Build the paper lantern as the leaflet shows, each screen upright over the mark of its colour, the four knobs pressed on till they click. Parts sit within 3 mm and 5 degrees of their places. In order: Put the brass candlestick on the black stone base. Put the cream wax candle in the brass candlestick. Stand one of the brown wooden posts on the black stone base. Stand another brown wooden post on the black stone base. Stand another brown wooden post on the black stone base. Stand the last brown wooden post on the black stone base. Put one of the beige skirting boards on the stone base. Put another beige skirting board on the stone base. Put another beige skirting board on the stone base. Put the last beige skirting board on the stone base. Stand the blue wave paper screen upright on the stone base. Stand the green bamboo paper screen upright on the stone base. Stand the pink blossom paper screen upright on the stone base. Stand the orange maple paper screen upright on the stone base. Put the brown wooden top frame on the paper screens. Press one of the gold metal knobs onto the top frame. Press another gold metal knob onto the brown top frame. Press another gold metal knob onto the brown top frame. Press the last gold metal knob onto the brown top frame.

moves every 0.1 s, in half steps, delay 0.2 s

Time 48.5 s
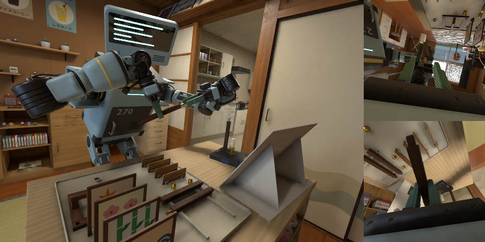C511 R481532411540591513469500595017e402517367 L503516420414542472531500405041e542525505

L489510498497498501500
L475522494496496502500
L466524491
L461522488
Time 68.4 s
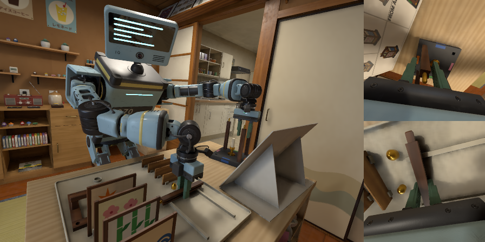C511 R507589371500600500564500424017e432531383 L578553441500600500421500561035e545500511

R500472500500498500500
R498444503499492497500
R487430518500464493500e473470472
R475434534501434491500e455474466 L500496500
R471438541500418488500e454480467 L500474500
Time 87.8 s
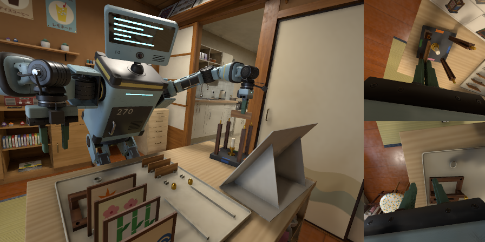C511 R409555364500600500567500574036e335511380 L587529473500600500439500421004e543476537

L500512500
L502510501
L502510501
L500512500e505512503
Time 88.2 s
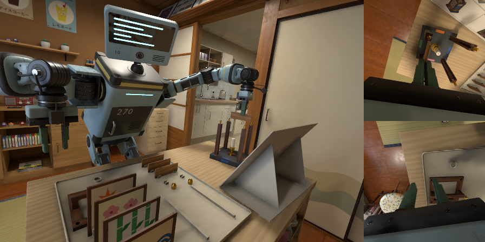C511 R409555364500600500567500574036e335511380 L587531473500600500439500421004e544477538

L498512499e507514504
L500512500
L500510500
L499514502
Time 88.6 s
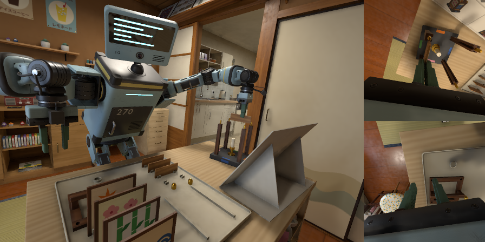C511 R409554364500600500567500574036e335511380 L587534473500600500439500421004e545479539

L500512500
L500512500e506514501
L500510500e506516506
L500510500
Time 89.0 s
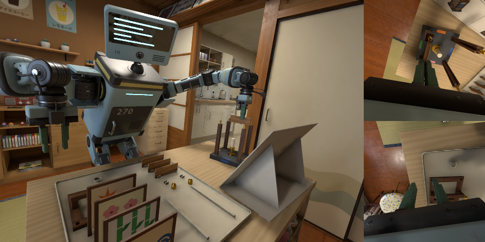C511 R409555364500600500567500574036e335511380 L587536474500600500439500421004e545480539

hold
hold
hold
L500522500
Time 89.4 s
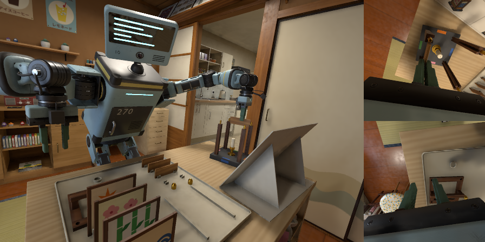C511 R409554364500600500567500574036e335511380 L587538473500600500439500421004e546482540

L500548500e513536506
L502568501e517554510
L502576501e515550507
L499578502e511538502
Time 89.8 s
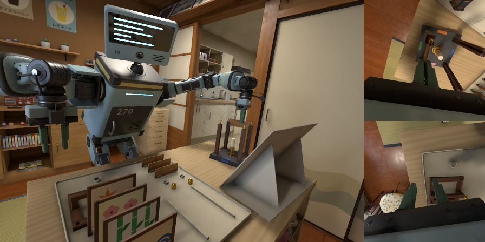C511 R409555364500600500567500574036e335511380 L587543473500600500439500421004e547486540

L497578501
L500578500
L500580500
L500570500
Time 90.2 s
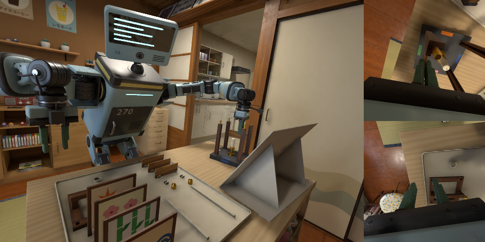C511 R409555364500600500567500574036e335512380 L587560474500600500439500421004e550495541

L500558500e502522492
L500542500e502510492
L500526500
L500512500
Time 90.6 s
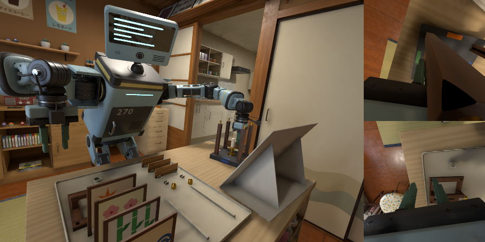C511 R409554364500600500567500574036e335511380 L587575473500600500439500421004e551502540

hold
hold
L500502500500500500516
hold
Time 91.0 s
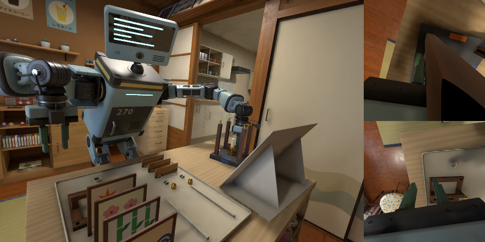C511 R409555364500600500567500574036e335511380 L587579473500600500439500421004e551503539

hold
hold
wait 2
L500472500
L500440500
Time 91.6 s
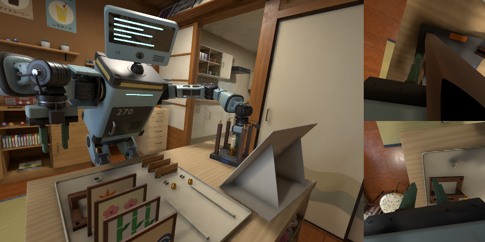C511 R409555364500600500567500574036e335511380 L587579473500600500439500421020e551503539

L500408500
L498388499e492452505
L499378497e489448503
L494382491500498500500e488448493
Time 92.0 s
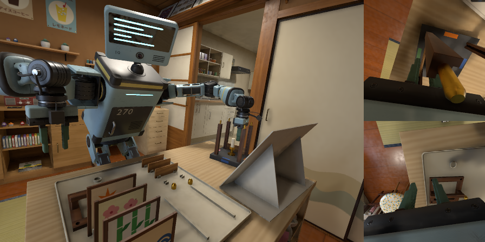C511 R409555364500600500567500574036e335512380 L587564473500600500439500421020e550499541

L471408466500486500500
L447444437502474501508
L432488419502466501500
L426520410500462500500e489488437
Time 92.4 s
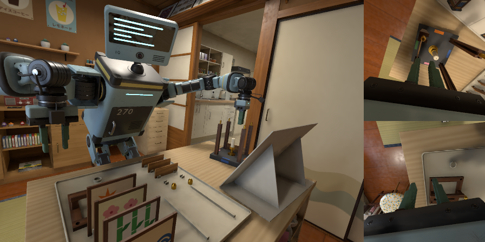C511 R409554365500600500567500574036e335511380 L582542468500600499445500416020e548488539

L424534409500460500500
L423534411500460500500
L417536414499460502500e483504429
L415536417499460502500e477500430
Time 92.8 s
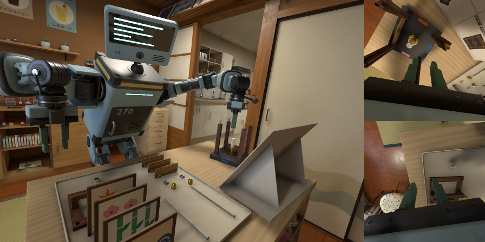C511 R409554364500600500567500574036e335511380 L566545449500600500471500404028e546485526

L410536421500460500500e473502425
L404536427500460500500e472506431
L400536434500458500500e468504434
L398534440498458499500e465504434
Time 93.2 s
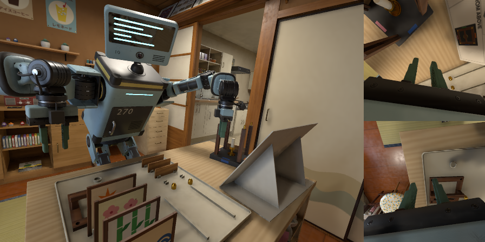C511 R409554364500600500567500574036e335511380 L547553432500600500501500400028e541486510

L395536445498460499500e460500438
L392536450499460502500e458502442
L390534454499460502500e453504439
L391534457500462500500e449508441
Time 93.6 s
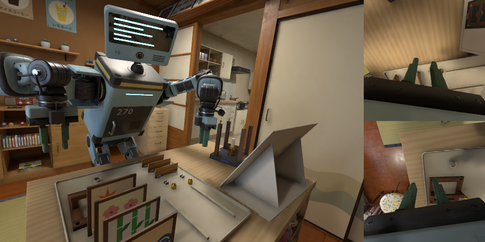C511 R409554364500600500567500574036e335511380 L521562418500600500535500406028e530487492

L391532459500462500500e443510437
L397532461500462500500e441512443
L426534471500474500500e455516459
L458534484499486502500
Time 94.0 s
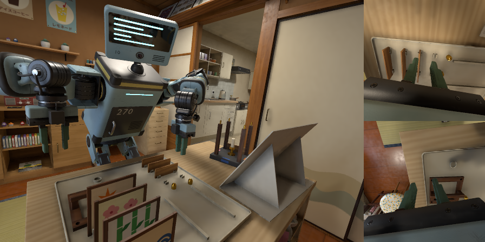C511 R409555364500600500567500574036e335511380 L500569410500600500557500418028e522488482

L483520494499494502500
hold
L500500500
hold
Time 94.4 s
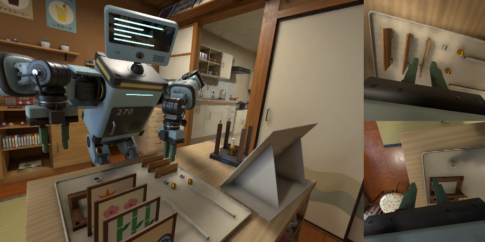C511 R409554364500600500567500574036e335511380 L492574407499600500565500424028e515491475

L501504498
L503518499
L505534499
L505542499
L503538499
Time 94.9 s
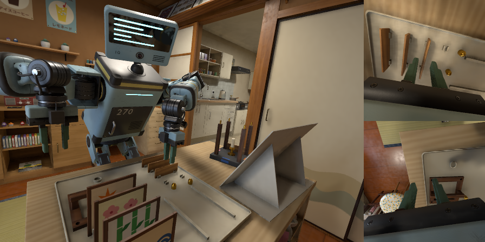C511 R409555364500600500567500574036e335511380 L492578406499600500565501424028e515494475

L500522500
hold
hold
L499500502499500497472
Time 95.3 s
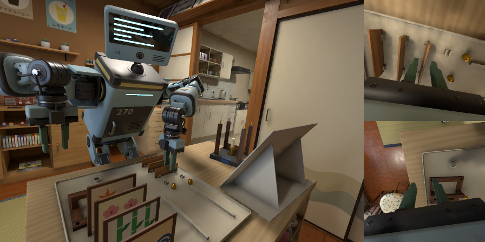C511 R409555364500600500567500574036e335511380 L493583406499600500565501424028e515498474

hold
L500500500500500500500
hold
hold
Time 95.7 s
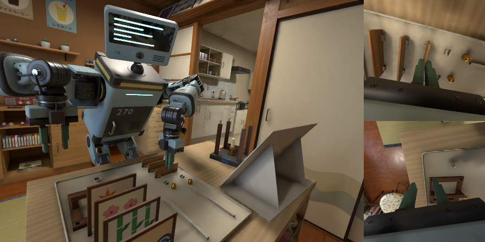C511 R409555364500600500567500574036e335511380 L493583406500600500565499424004e515497474

hold
L502474501e498478503
L509450505e503462511
L536436517500498500500
L566436533500496500500
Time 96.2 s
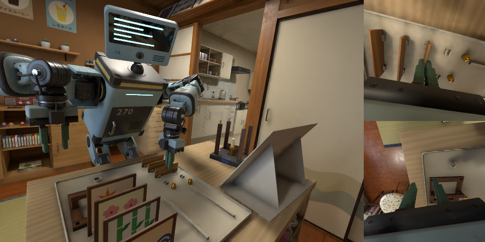C511 R409555364500600500567500574036e335511380 L493581406500600500565500424004e515496474

L588442544502494501500e552462560
L595450548502494501500e551466566
L596452549500494500500e548472564
L596452549500494500500e543478564
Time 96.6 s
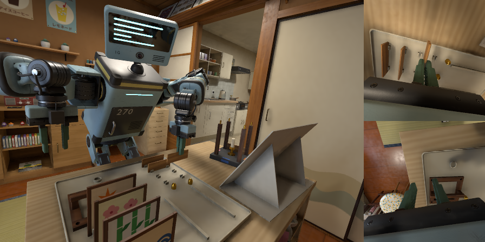C511 R409554364500600500567500574036e335511380 L505568413500600500567500426004e523487484

L596452549500494500500e537480562
L596452549502494501500e532484559
L596452549502494501500e528488557
L597452548501494498500
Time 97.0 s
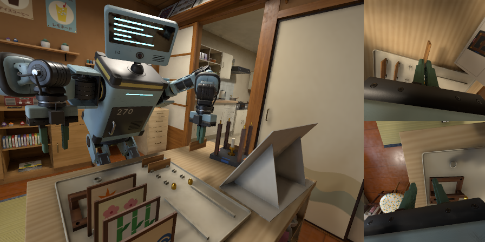C511 R409555364500600500567500574036e335511380 L526557423500600499571500429004e532481498

L596454549501494498500e529508553
L596452549500494500500
L596454549500494500500
L597452548501494498500
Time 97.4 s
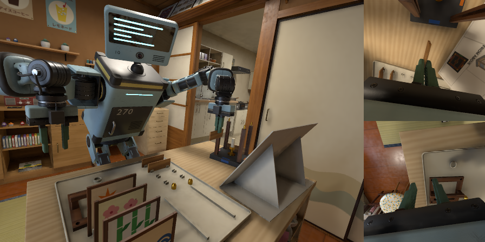C511 R409555364500600500567500574036e335511380 L547547434500600500574500432004e539480510

L597452548501494498500e504494521
L596454549500494500500e502494513
L593452547500494500500
L588458544501494498500
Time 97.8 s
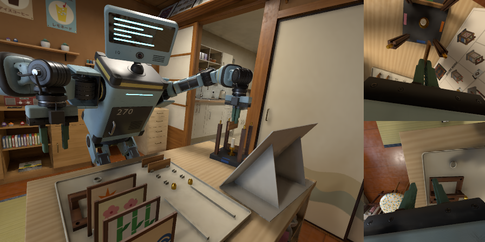C511 R409554364500600500567500574036e335511380 L569536445500600500577500436004e542481517

L565476532501496498500
L541494521
L520502510
hold
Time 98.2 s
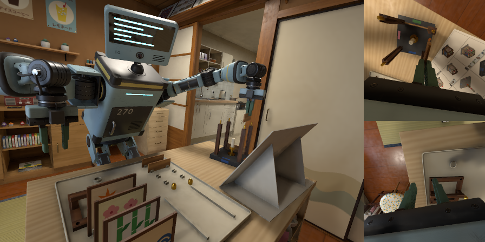C511 R409555364500600500567500574036e335511380 L587528454500600500579500439004e542482516

hold
hold
hold
L500502500500498500500
L500506500
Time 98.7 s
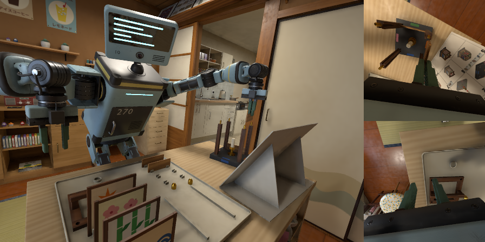C511 R409555364500600500567500574036e335511380 L589528455500600500579500439004e542483516

L500510500
L500512500
L499512502
L497512501
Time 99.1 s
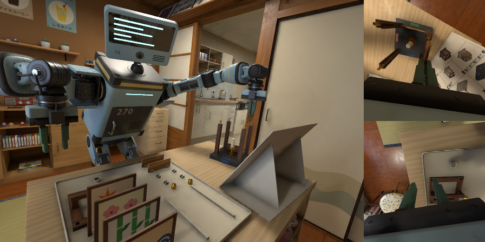C511 R409555364500600500567500574036e335511380 L589529455500600500580500440004e542483516

L498512499
L501512498
L500512500
L500510500
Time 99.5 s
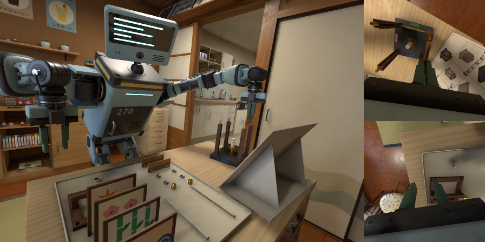C511 R409555364500600500567500574036e335511380 L589532455500600500580500439004e543484517

L500510500
L500510500e499498502
L500512500
L500510500
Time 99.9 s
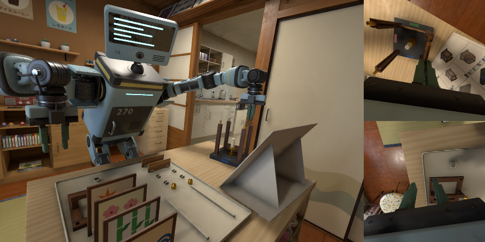C511 R409555364500600500567500574036e335511380 L589535455500600500580500439004e543485517

L500512500
L500512500
L500510500
hold
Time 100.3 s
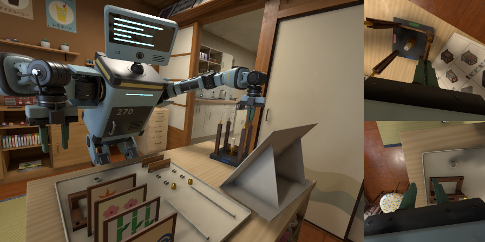C511 R409555364500600500567500574036e335511380 L589537455500600500580500439004e544486518

L500502500
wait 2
L500522500
L500548500
L502568501
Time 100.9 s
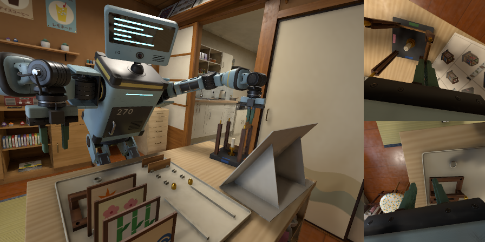C511 R409555364500600500567500574036e335511380 L589538455500600500580500439004e544486518

L500574500e507524507
L500580500
L500580500
L500580500
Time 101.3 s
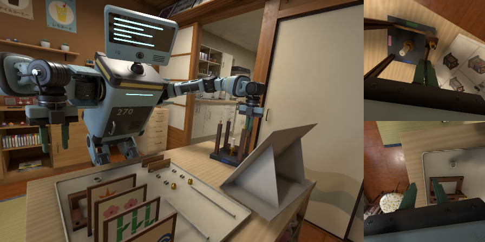C511 R409554364500600500567500574036e335511380 L589551455500600500580500439004e546491519

L500576500
L500570500e502530497
L500558500499500497500e502522497
L500542500e502518497
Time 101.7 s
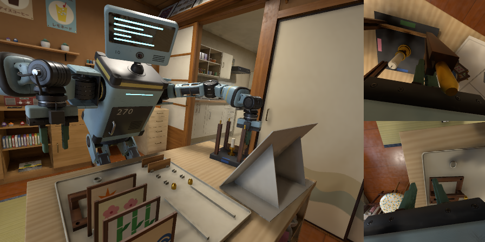C511 R409555364500600500567500574036e335511380 L589569455500600500580500440004e547500519

L500526500500500500500e498510499
L500510500
hold
hold
